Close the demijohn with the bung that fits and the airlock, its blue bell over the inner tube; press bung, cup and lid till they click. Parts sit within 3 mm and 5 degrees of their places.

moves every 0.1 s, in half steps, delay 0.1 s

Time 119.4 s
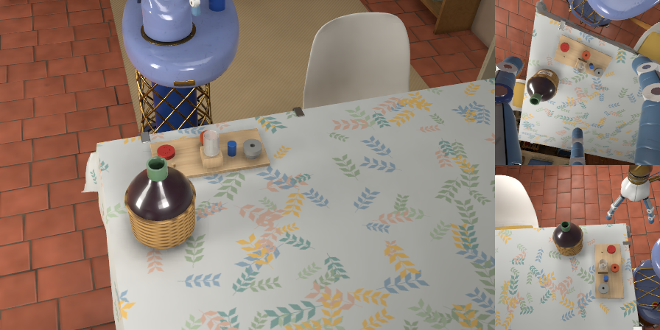C546 R470656530500600500599500511142t500418647i571541647m429541647e453603609

hold
R502508500500498500500t500503501i497498501m503498501
R506522499500494500500t500510503i488493504m512493504
R510538496500490500500t500504500i497498500m503498500
R512550496500488500500t500509502i487493503m513493503
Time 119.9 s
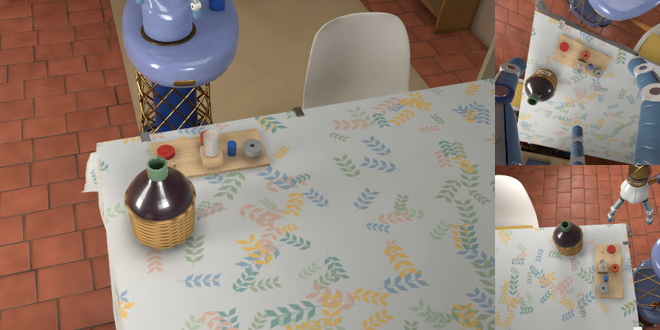C546 R471660530500600500599500515131t500425649i563537649m437537649e453603609

R512558496500486500500t500497498i504502498m496502498
R514566496500484500500t500499499i501501499m499501499
R517572495500482500500t500508501i490494501m510494501
R517576495500480500500t500502499i502501498m498501498
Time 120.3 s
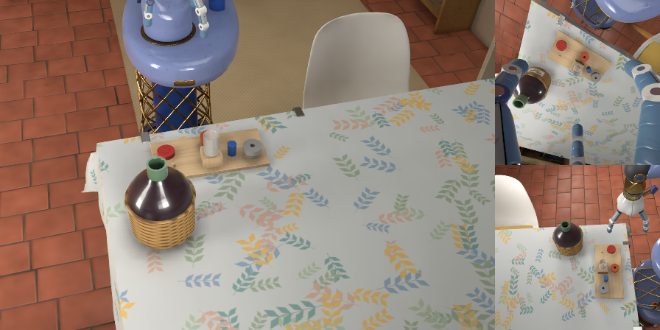C546 R474674529500600501597500526127t500427648i561535649m439535649e454603607

R517580495498480498500t500503499i501501498m499501498
R517584495498478498500t500501499i502501499m498501499
R517586495498478500500t500512501i486492502m515492502
R519586495500478500500t500501499i500500499m500500499
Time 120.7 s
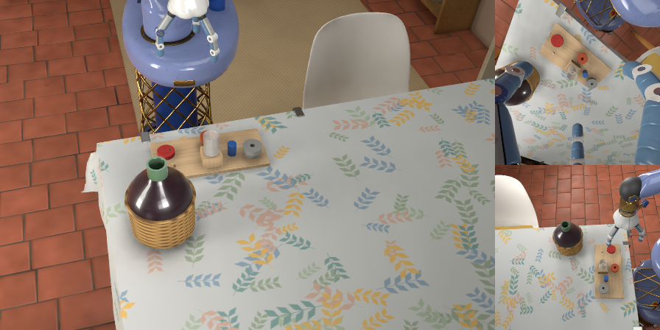C546 R478692528500600500591500541118t500433648i558534648m442533648e456603602

R520584497500480500500t500502499i500500498m499500498
R518580497498480498500t500498499i504502498m495502498
R516578497498480498500t500508501i489494501m511493501
R516572497500482500500t500501500i499499500m501500500
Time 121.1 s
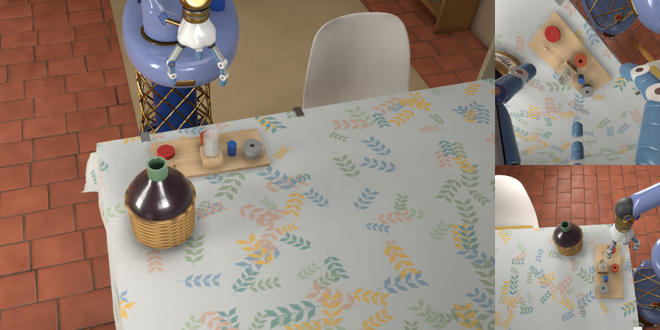C546 R482710527500600500584500554113t500436647i556532647m444532647e460605593

R516566497500484500500t500504499i498499499m503499499
R514560496498484498500t500501499i499499499m501500499
R512548498498486498500t500511500i485491500m515491500
R510540498498490500500t500501500i498499500m502499500
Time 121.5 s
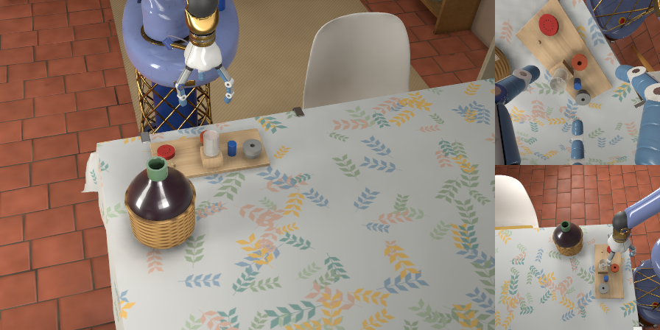C546 R485722526500600501577499563099t500441647i550528647m450529647e463607585

R506526497500494500500t500506500i492496500m508495500
R502512500t500498500i505503499m495503499
R500502500
hold
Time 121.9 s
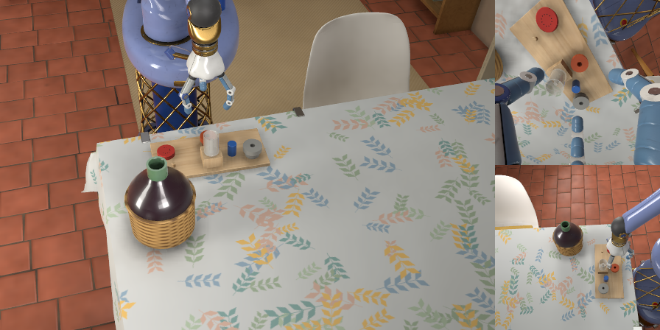C546 R486726526500600501575499566096t500443647i548528647m452528647e464608582

Rt500501500i500499500m500500499
R500504500t500506500i496497500m504497500
R500514502m505497500
R500526502i495498500m505497501
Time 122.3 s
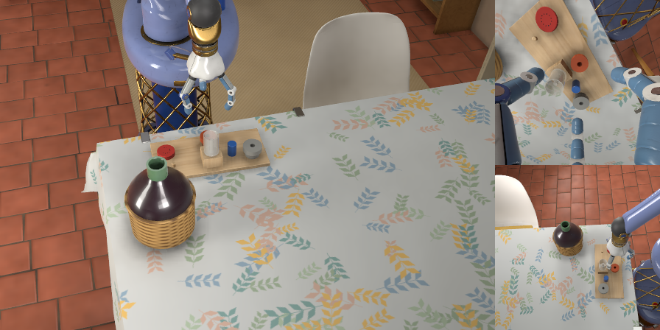C546 R486727526500600501576499566091t500447647i547526647m453527646e464608581

R500534502i495498500m505498500
R501540504t500501500i495498500m505498500
R503544504498500500500t500504500i496498500m504498500
R503546504t500505500i496498500m503498500
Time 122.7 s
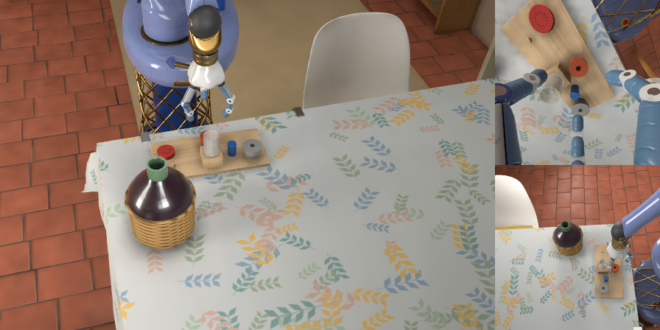C546 R486736527500600500576500565081t500450647i541524647m459524647e467611576

R501546504t500505500i497498500m503498500
R501546504t500505500i497498500m503498500
R500542502t500504499i495497499m505497499
R502536502t500513497i483490496m517490496
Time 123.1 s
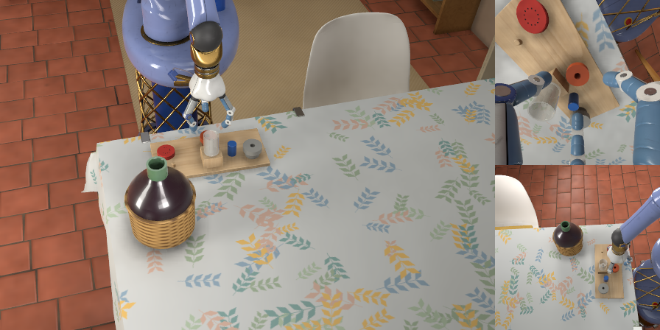C546 R486745527500600500576500566071t500456647i538522646m462522646e469615569

R500528502t500502500i497498500m503498500
R500518502t500513498i486492497m514492497
Rt500496501i507504502m493504502
Rt500496501
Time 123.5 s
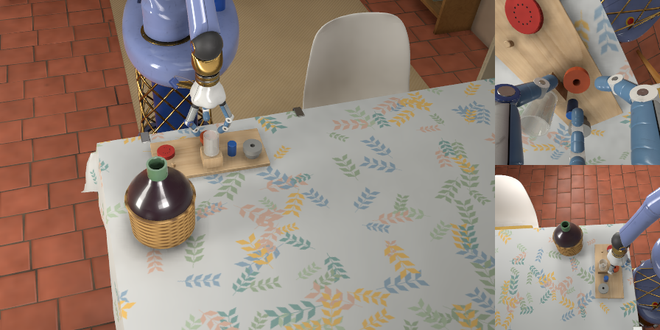C546 R486749528500600500576500566047t500466645i526515645m473515645e471617566

R500500500m491505502
Rt500499501i501501501m499501501
R500502500t500503500i496498500m504498500
R498506500t500509498i488493497m512493497
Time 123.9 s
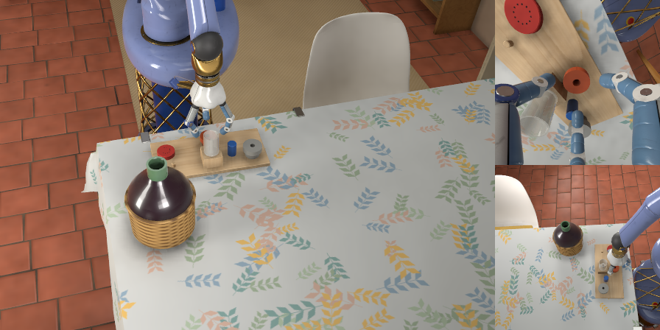C546 R486750528500600500576500566061t500461647i533520647m467519647e471617566

R498510498t500503499i496498499m504497499
R498512498t500499500i503501500m497501500
R500512500
R500512500
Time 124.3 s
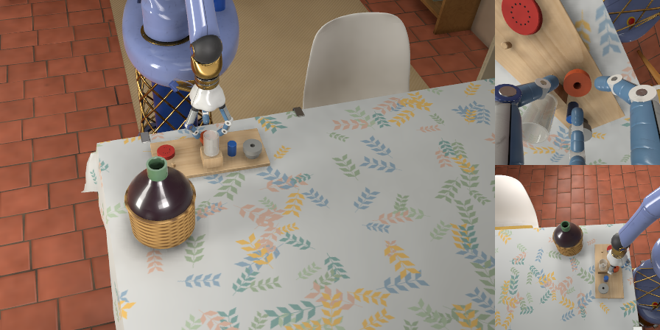C546 R486752527500600500576500566056t500463646i531518646m469518646e471618564

R500510500
R498510500
R498510500
R500512500
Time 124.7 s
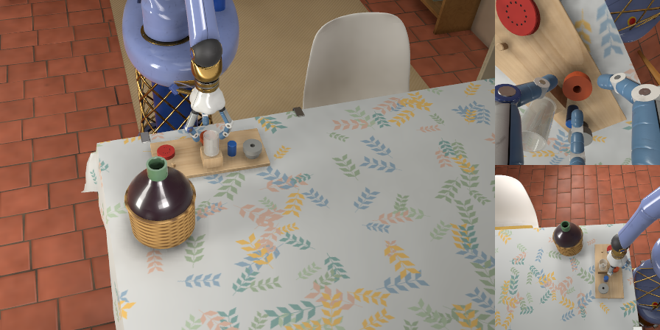C546 R486754528500600500576500566059t500463646i533519646m467518646e472619562

R500512500
R498512500
R498510500
R500510498
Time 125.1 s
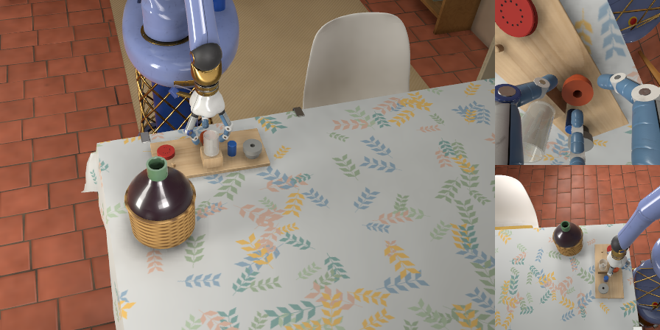C546 R486757527500600500576500566059t500463646i533519646m467518646e472621560

R500506498
hold
hold
hold
Rt500505500i496498500m504498500
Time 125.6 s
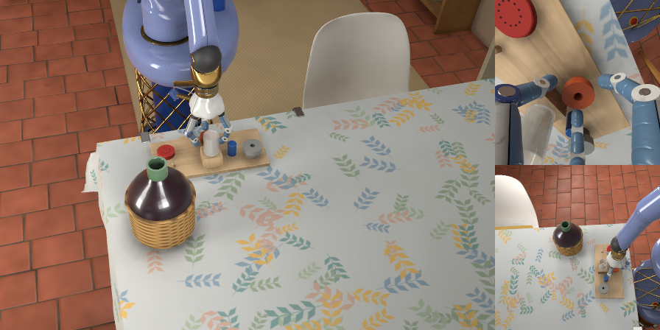C546 R486758527500600500576500566059t500463646i533519646m467518646e473621559

Rt500510500i491495500m509495500
Rt500511500i490495500m510495500
Rt500510500i491495500m509495500
Rt500507498i491495497m509495497
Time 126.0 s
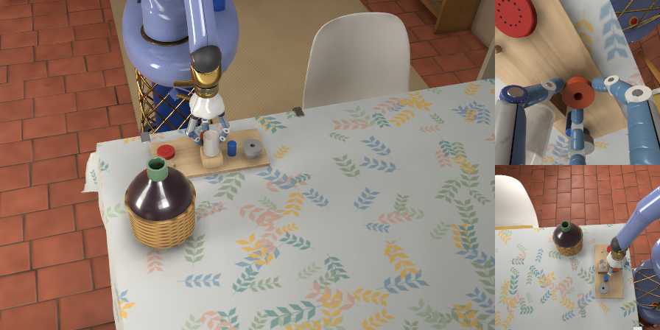C546 R486758527500600500576500566040t500473647i525514647m475514647e473621560

Rt500517492i478487488m523487488
Rt500527485i466480476m535480476
Rt500528484i465480475m536480475
Rt500527485i466480476
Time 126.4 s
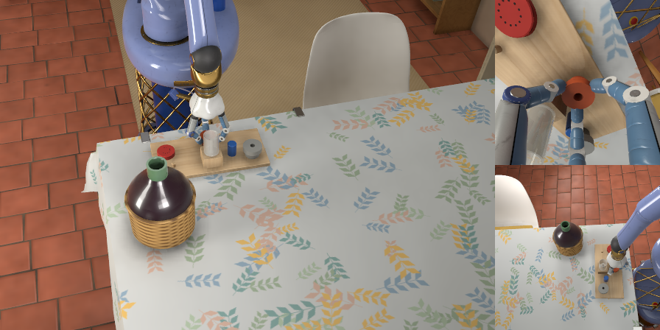C546 R486758527500600500576500566036t500476645i522514645m476513646e473621559

hold
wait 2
R500496500
R500482500e504482501
R500464502e504464501
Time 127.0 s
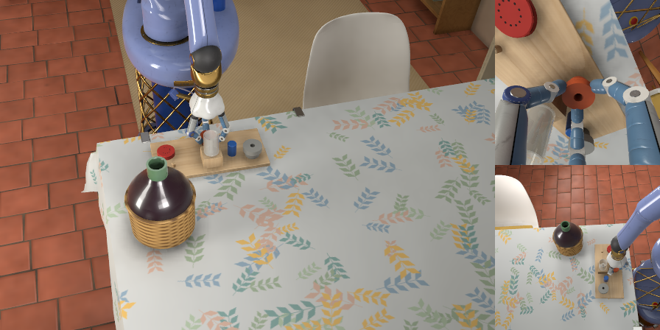C546 R486757527500600500576500566036t500476645i522514645m476513646e473620560

R500452500e502454502
R498448500e497452507
R500452500e497454505
R500456500e500458500
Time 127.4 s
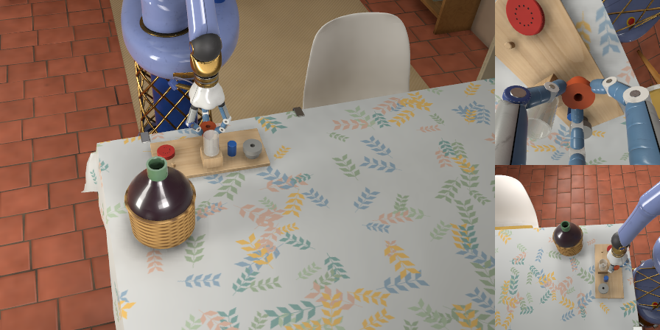C546 R486747527500600500576500566036t500476645i522514645m476513646e473610561

R500466500e505464491
Re505478491
hold
hold
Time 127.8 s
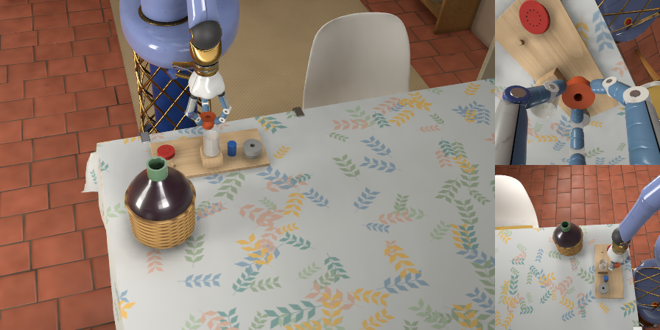C546 R486742527500600500576500566036t500476645i522514645m476513646e473605559

Rt500526486m536481475
hold
R500496500
R500486500
